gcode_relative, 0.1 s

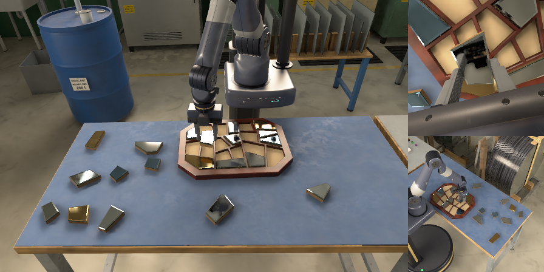R 404 -180 83, 0 1 -100, 9 100 1, 47. Base. Camera 1195 -135 722, -78 -5 -63, -3 100 -5

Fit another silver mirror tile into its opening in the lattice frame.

G91 G1 X-1.5 Y-13.6 Z-6.5 A0.0 B0.0 C0.9 S37.7
